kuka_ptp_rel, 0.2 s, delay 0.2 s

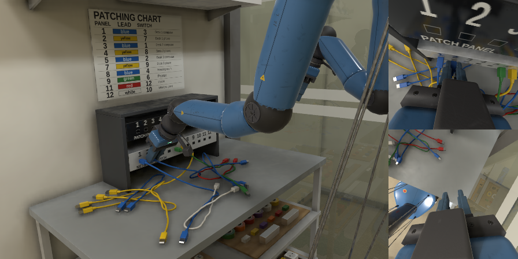R joints 33 -7 136 17 -111 -61, 386 -342 266, 38 8 -92, 57 -80 17, 24. L joints -10 12 77 -9 -50 13, 647 144 105, 65 0 -76, 0 -100 0, 14. Torso joints 800. Base. Camera -139 761 437, 67 -70 -24, -73 -68 -4

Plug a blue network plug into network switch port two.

R: PTP_REL {A1 -0.06, A2 0.05, A3 -0.07, A4 -0.03, A5 0.01, A6 0.04}
L: PTP_REL {A1 0.07, A2 0.70, A3 -1.00, A4 0.03, A5 0.29, A6 -0.04}
L: GRIP(0.0)
